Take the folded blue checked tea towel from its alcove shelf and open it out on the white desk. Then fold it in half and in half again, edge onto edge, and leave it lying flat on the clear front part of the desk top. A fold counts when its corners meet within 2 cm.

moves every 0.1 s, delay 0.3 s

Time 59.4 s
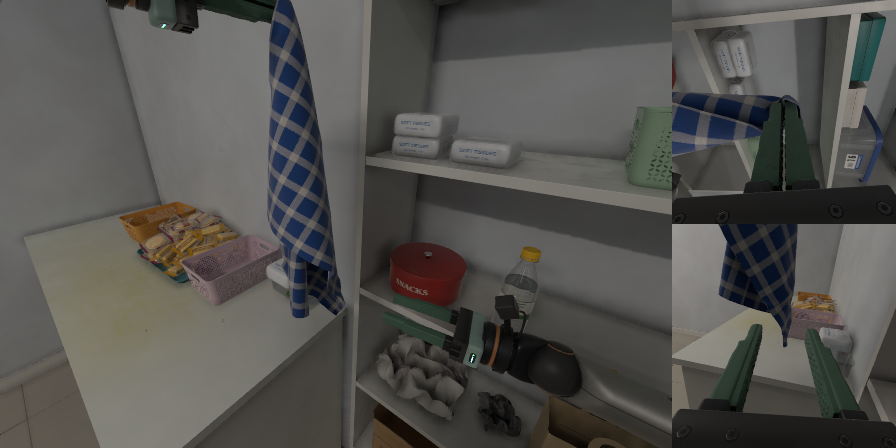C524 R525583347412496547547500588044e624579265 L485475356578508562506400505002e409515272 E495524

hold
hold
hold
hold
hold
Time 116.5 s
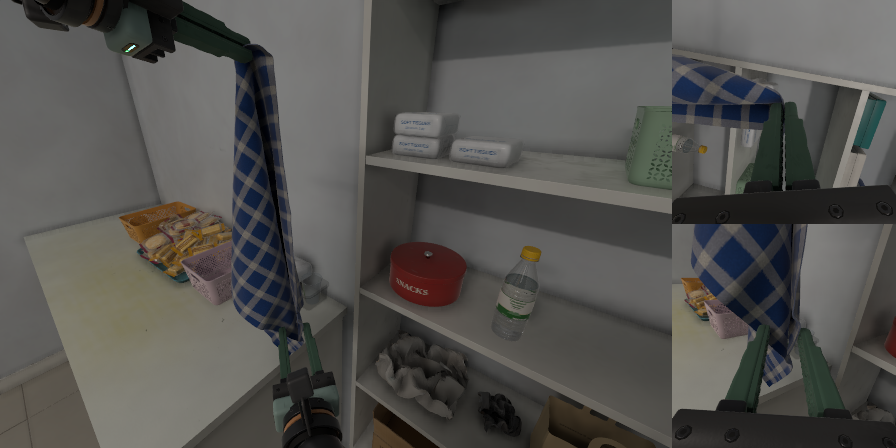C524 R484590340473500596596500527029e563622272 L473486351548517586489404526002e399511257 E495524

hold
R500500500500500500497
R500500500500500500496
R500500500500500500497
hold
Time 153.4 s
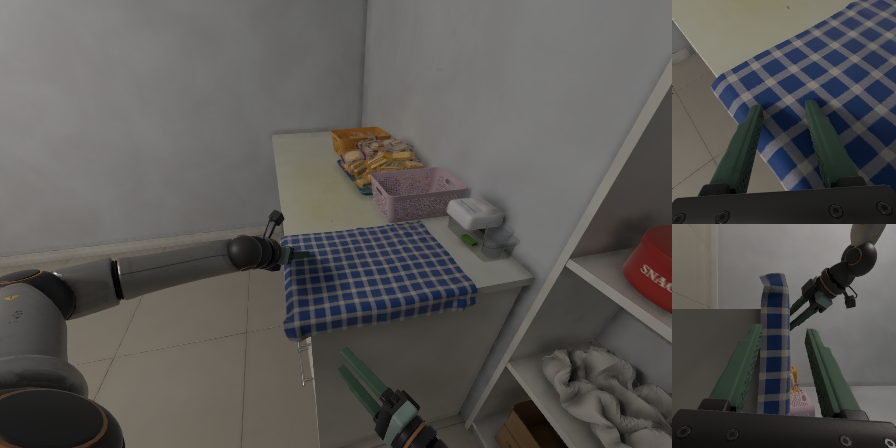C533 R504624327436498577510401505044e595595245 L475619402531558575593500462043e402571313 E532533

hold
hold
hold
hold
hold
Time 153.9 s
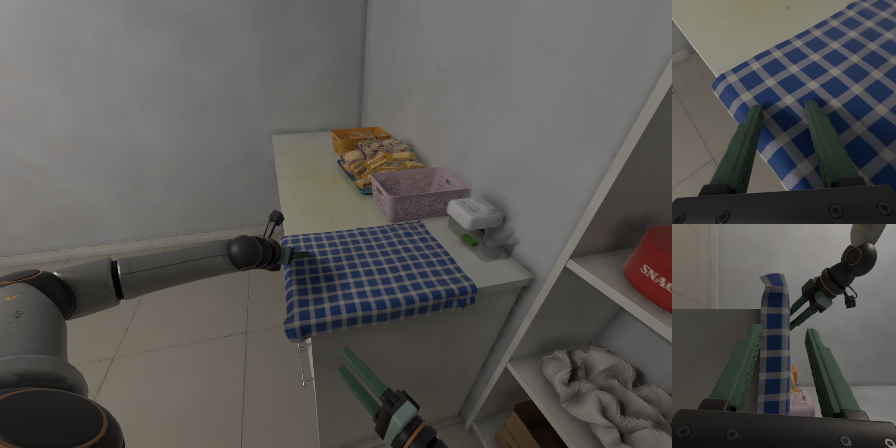C533 R504624327436498577510401505044e595595245 L475619402531558575593500462043e402571313 E532533

L499489500
L498478500499499499497
L495478501500497494500
L493486501500495489500
L490493501499493486500
L490496501500492484500
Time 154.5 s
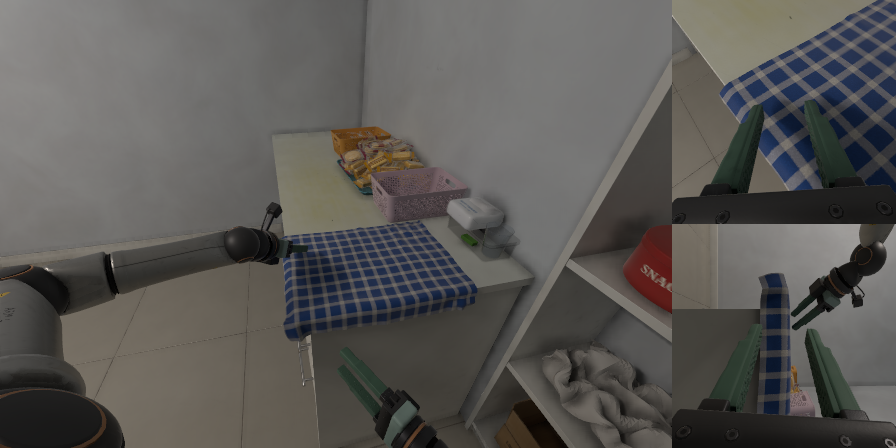C532 R504624322436498577510401505044e595595239 L474611397532557576593496464040e401568307 E532533

L489498501500491483500
L490499501499492485500
L492499501499494489500
L495500500500496492500
L497500500500497494500
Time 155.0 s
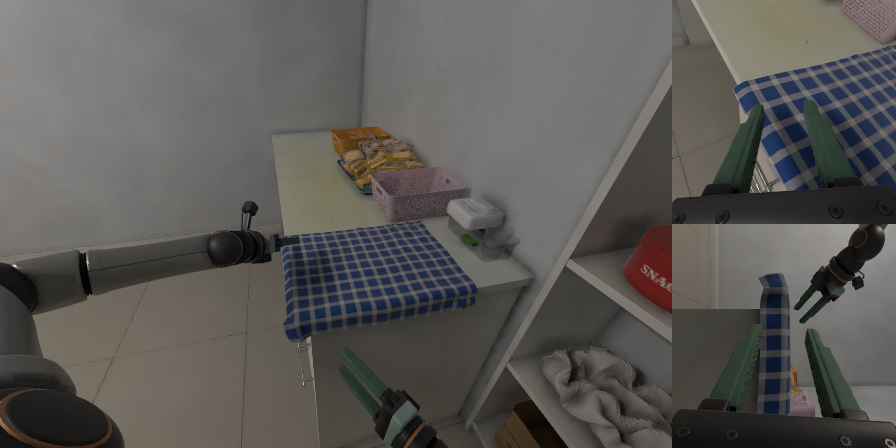C532 R504624322436498577510401505044e595595239 L469609398536548580592469478040e396563303 E532533

L500500500500498495500e499504498
L498500500500498495500e497511494
L493501500500496493500e495517489
L488500501500493489500e495527484
L486500502500491486500e497536480
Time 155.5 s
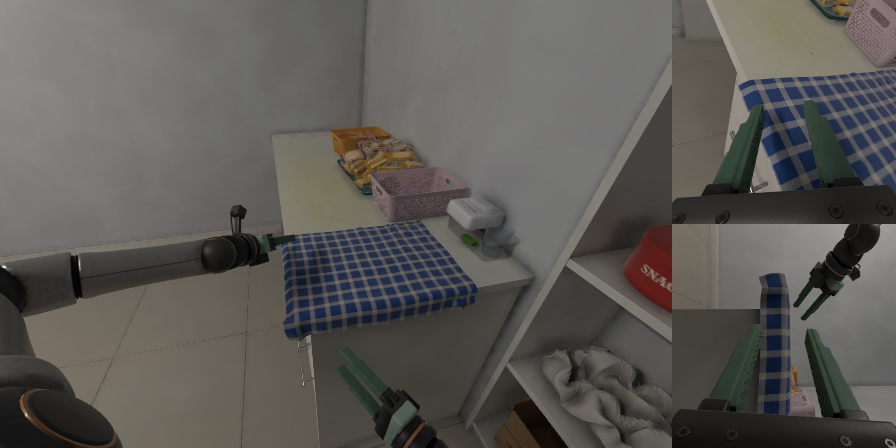C532 R504624322436498577510401505044e595595239 L467609398537543582589458482040e395564302 E532533

L486500502500491484500e500539479
L488500502500492484500e504539480
L491502502500492484500e508538482
L492503503500492484500e511537483
L492504504500494483500e513534484
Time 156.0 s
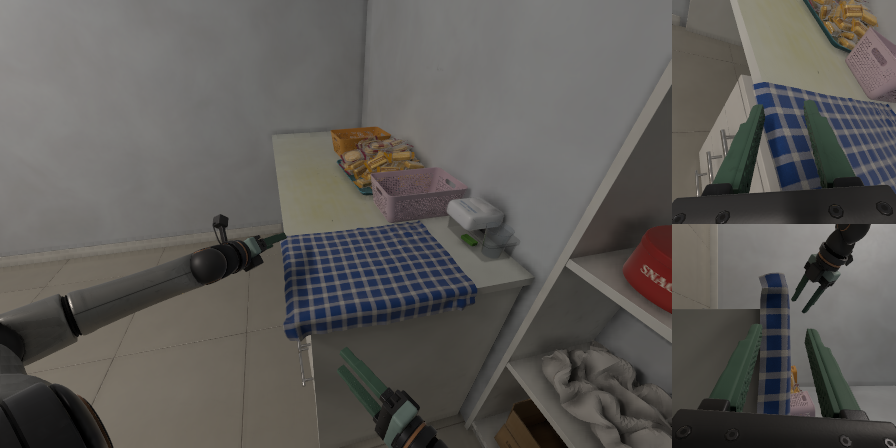C532 R504624322436498577510401505044e595595239 L461609398536535587577436494040e394582292 E532533

L492506504500496483500e514531485
L493508505500496483500e516528487
L494509506501496482500e517525490
L494509507501496482500e517521492
L494510507500496482500e516519494
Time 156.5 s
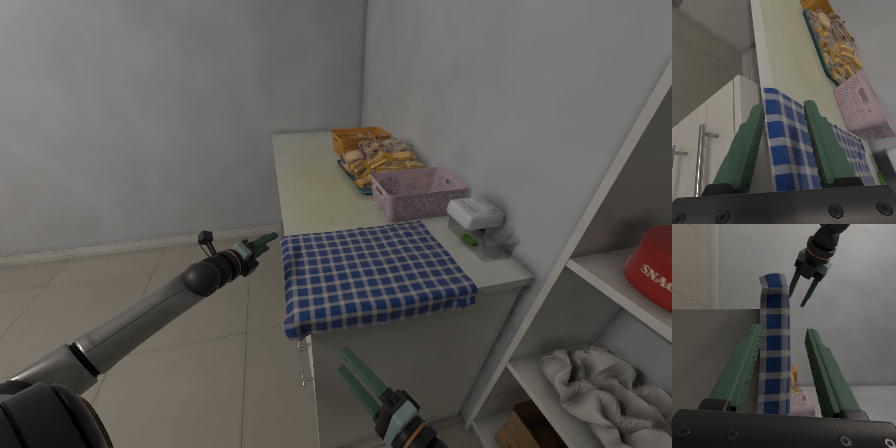C532 R504624322436498577510401505044e595595239 L457611401536524590553415502040e401599283 E532533

L494510506500496483500e515515496
L494511506500496483500e513512498
L495511506501496483500e511509500
L498512506501497484500
L502511504501498487500
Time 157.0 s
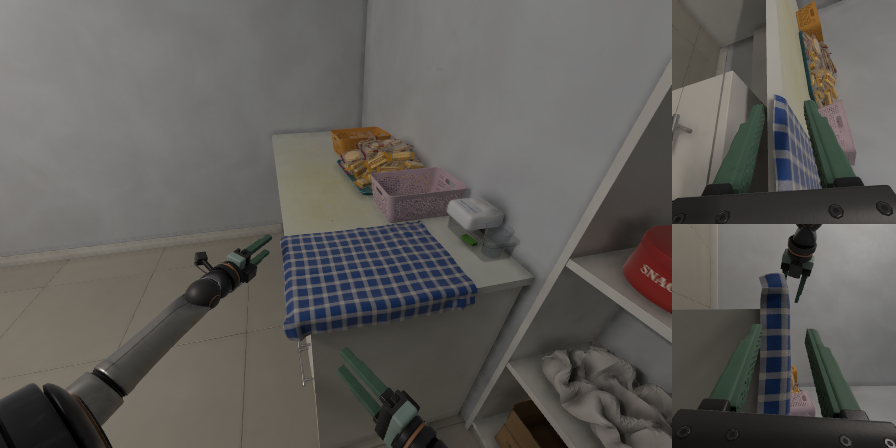C532 R504624322436498577510401505044e595595239 L453617404535511593521402504040e409608280 E532533

L504509502500499492500
L503505500500500496500
hold
hold
R495501503500499500522 L501500501
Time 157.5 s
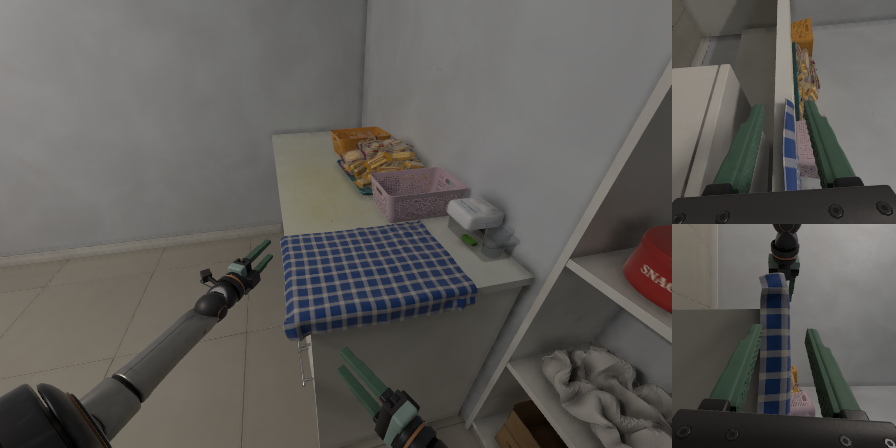C532 R504624322436498577510401505044e595595239 L453622406534503594500400503040e413611282 E532533

R489501506 L502499502
R483502509501498499500 L502499503
R480503510501497499500 L503498503
R479503511501497499500 L503498503
R479503511501497499500 L504499502
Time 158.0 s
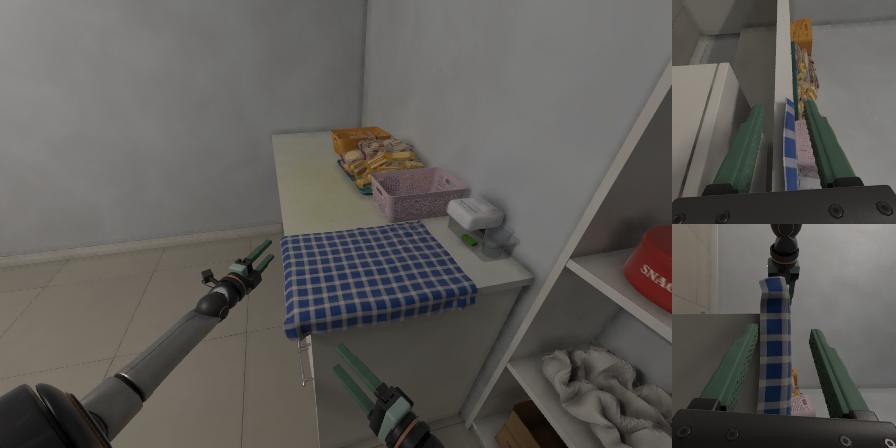C532 R500624324435497576509401504062e592595242 L454622407534503594500400503040e413611282 E532533

R478503512500497499500 L504499503
R479502512500497499500 L504498504
R481501513 L505498506
R482501516 L507499509
R482501517500500499500 L508499512
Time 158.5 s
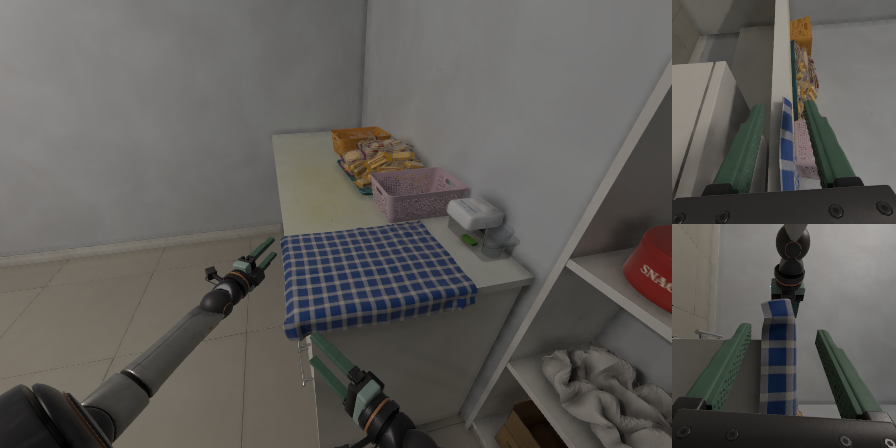C532 R488626330430497571507400504066e581595250 L456621409534503594500400503040e415611284 E532533

R483500516 L508499512
R488500513 L506499509
R492500509 L505500506
R496500504 L503500503
hold
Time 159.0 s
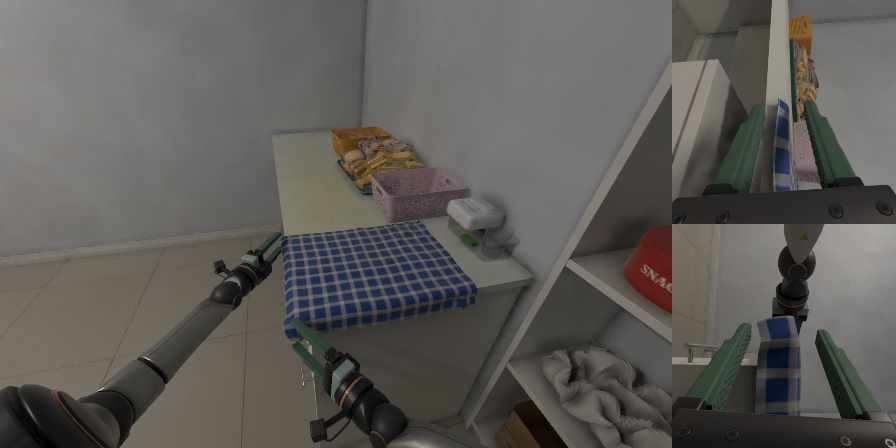C532 R479626339430498571506400503066e569594255 L460620414534503594500400503040e419611289 E532533

hold
R500499502 L500500500500500500497
R501497503 L500500500500500500496
R501495502 L500500500500500500497
R501494500500500500497
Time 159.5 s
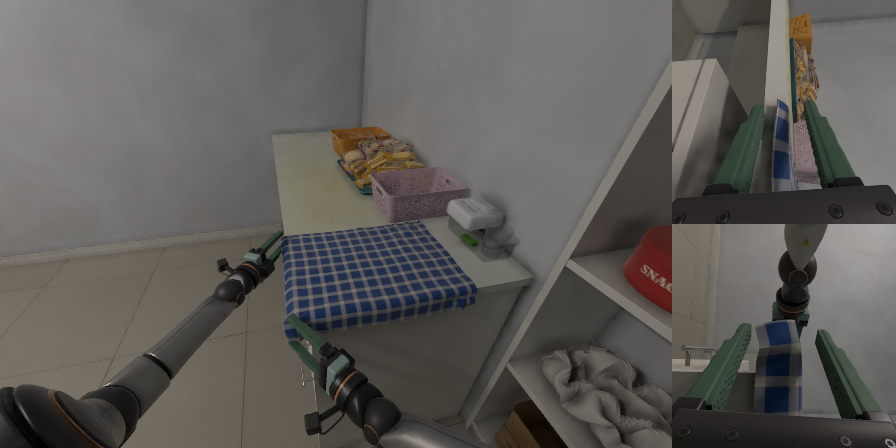C532 R478626340430498571506400503066e567594256 L460620415534503594500400503037e420611290 E532533

R501494497 L500500500500500500497
R501495495500500500497
R501496494 L500500500500500500497
R501496492500500501497
R501496492 L500500500500500500497
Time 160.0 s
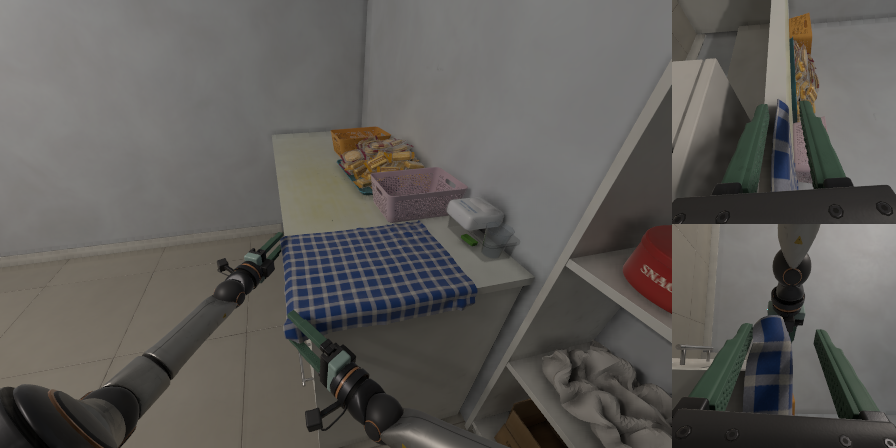C532 R479623340430498571506400503060e570593256 L460620415534503594500400503031e420611290 E532533

R502497492500500500497
R502498493 L500500500500500500497
R501498495500500500497e505498499
R500497497 L499500500500500500497
R500497498501500500497
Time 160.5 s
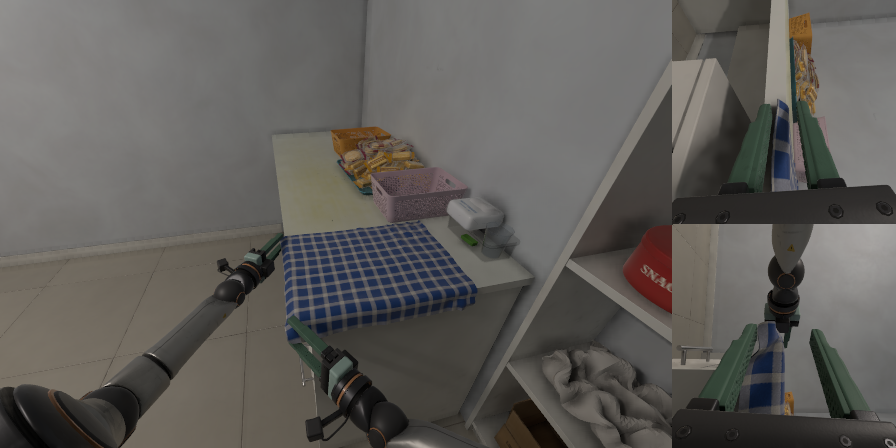C532 R479622335430498571507400504054e574595253 L460620415534503594500400503022e420611290 E532533

L500500500500500500497
R500499500500500500497
hold
R500500501500500500497
R500500502
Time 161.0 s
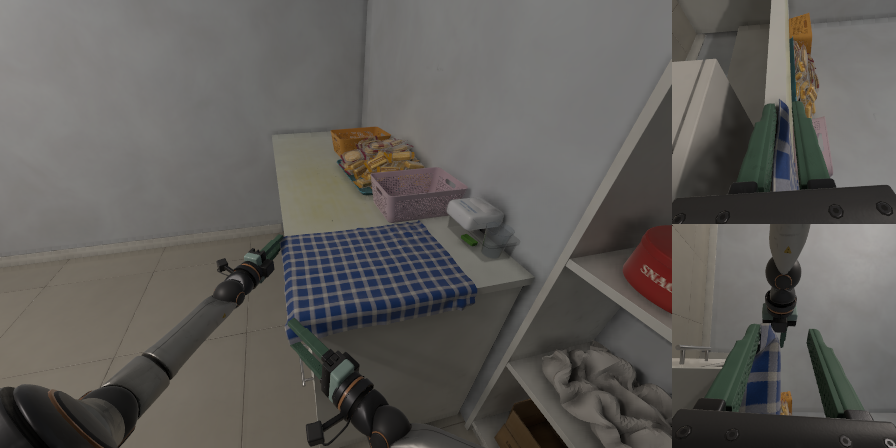C532 R479621334430498571507400503045e574595253 L460620415534503594500400503016e419611290 E532533

R499500501500500500497
L500500500500500500497
R500500500500500500497
hold
R500500500500500500497
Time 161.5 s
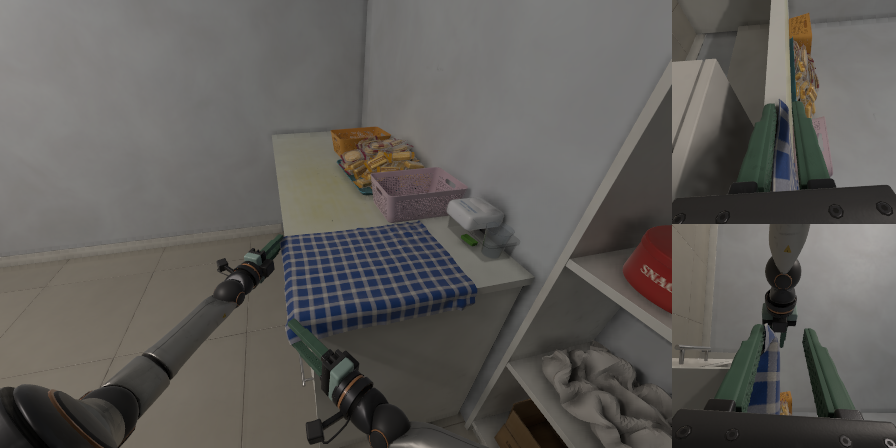C532 R479620335430498571507400503039e574595253 L460620415534503594500400503013e419611290 E532533

hold
R500500500500500500497
hold
R500500500500500500497
hold
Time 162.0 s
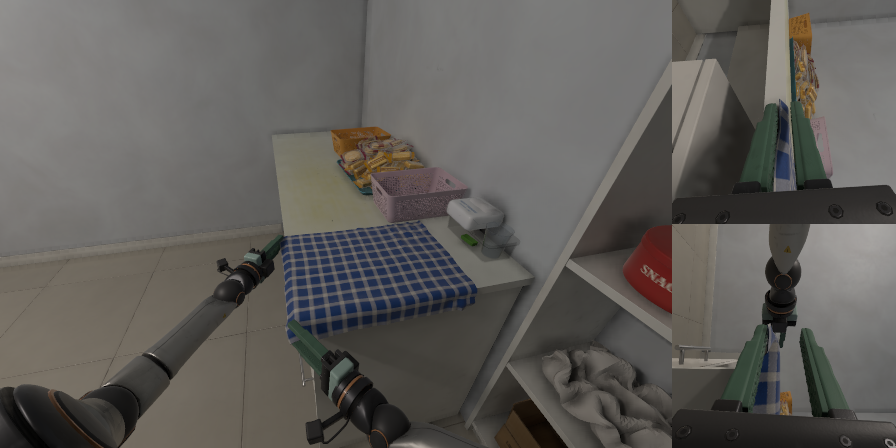C532 R479620335430498571507400503030e574595253 L460620415534503594500400503013e419611290 E532533

R500500500500500500497
hold
R500500500500500500497
hold
R500500500500500500497
